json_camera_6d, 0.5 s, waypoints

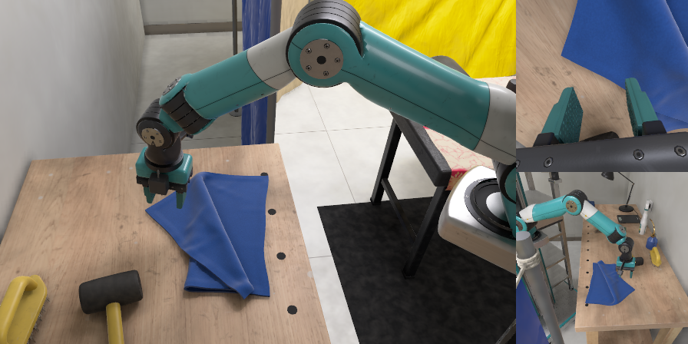R -183 47 879, -11 68 72, 98 18 -2, 49. Camera 944, 2 -73 -68
{"arm": {"position": [-0.183, 0.047, 0.879], "rotation": [0.141, -0.710, 0.690, 0.984, 0.177, -0.019], "gripper": 0.049}}

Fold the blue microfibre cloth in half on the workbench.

{"arm": {"position": [-0.231, 0.062, 0.945], "rotation": [0.001, -0.691, 0.722, 0.997, 0.052, 0.048], "gripper": 0.052}}
